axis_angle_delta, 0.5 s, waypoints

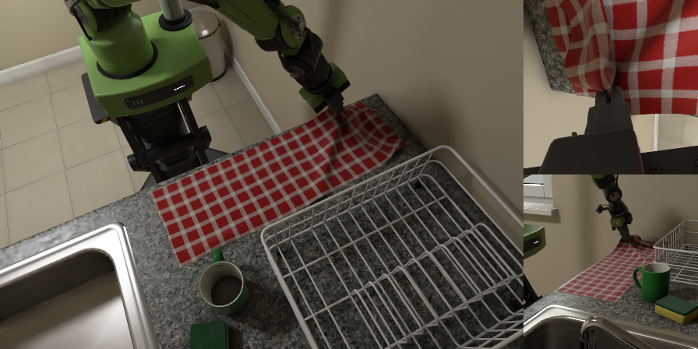R 348 415 969, 5 47 -88, 8 -88 -46, 3. Camera 772 44 1598, -47 17 -87, 43 90 -5

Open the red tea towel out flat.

position: -1.0 0.3 -3.0; rotation: -0.99 0.17 0.00 13.6; gripper: 0.0
